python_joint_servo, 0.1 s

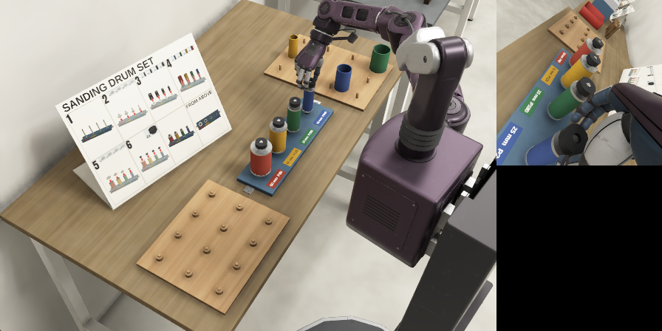R joints 91 54 -113 50 143 -82 -107, 506 -357 120, 0 1 -100, -3 100 1, 38, tips 13 14 105, 20 65 105, 5 65 105, -8 34 55, -18 32 50. Torso joints 732. Base. Camera -155 659 1107, 44 -50 -74, -75 -66 0
arm.servo_j([1.591, 0.945, -1.980, 0.874, 2.492, -1.424, -1.861])
arm.gripper.move(0.038)
arm.move_thumb(0.013, 0.014, 0.105)
arm.move_index(0.020, 0.065, 0.105)
arm.move_middle(0.005, 0.065, 0.105)
arm.move_ring(-0.008, 0.034, 0.055)
arm.move_little(-0.018, 0.032, 0.050)
torso.move(0.732)
base.move(0.000, 0.000, 0.000)

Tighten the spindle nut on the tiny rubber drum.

arm.servo_j([1.636, 0.922, -2.090, 0.853, 2.567, -1.426, -1.908])
arm.move_index(0.021, 0.065, 0.105)
arm.move_little(-0.018, 0.032, 0.049)
